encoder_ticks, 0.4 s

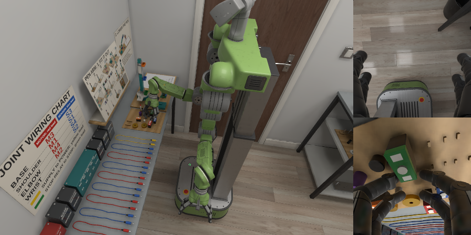R joints 3 -6 21 90 159 124 -25, 472 -123 15, 10 36 -93, -96 27 1, 20, tips 19 -18 146, 18 18 146, -18 18 146, -18 -19 146. L joints 90 -29 13 124 148 105 -128, 88 490 22, 3 34 -94, 100 -9 0, 126, tips 18 74 147, 18 -74 147, -18 -74 147, -18 74 147. Torso joints 707. Base. Camera 157 902 1082, 8 -70 -71, -99 -16 4
2077,1982,2293,3068,3853,3459,1758,20,19,-18,146,18,18,146,-18,18,146,-18,-19,146,3070,1715,2190,3456,3737,3243,592,126,18,74,147,18,-74,147,-18,-74,147,-18,74,147,707,0,0,2048

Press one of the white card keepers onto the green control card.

2077,1982,2293,3069,3853,3458,1758,9,19,-12,146,18,12,146,-18,12,147,-18,-12,146,3070,1715,2190,3456,3737,3243,592,126,18,74,147,18,-74,147,-18,-74,147,-18,74,147,707,0,0,2048
